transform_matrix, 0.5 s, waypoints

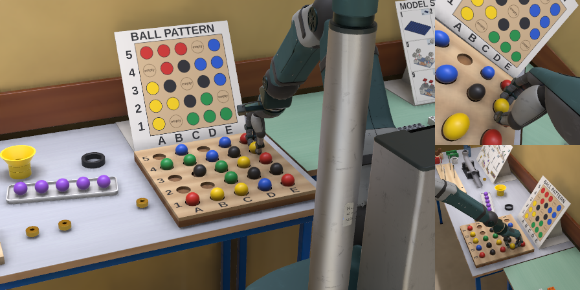R 665 -123 804, 2 0 -100, 97 -23 2, 24, tips 15 26 124, 24 66 125, 7 64 125. Base. Camera -686 645 1570, 80 -40 -44, -44 -90 1
matrix: 0.227 0.974 0.021 0.665 0.974 -0.227 -0.002 -0.123 0.003 0.020 -1.000 0.804; gripper: 0.024; thumb: 0.015 0.026 0.124; index: 0.024 0.066 0.125; middle: 0.007 0.064 0.125
base: 0.000 0.000 0.000

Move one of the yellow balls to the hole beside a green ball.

matrix: 0.139 0.990 0.023 0.655 0.990 -0.139 -0.001 -0.068 0.003 0.023 -1.000 0.841; gripper: 0.009; thumb: 0.016 0.031 0.123; index: 0.023 0.064 0.125; middle: 0.007 0.062 0.124
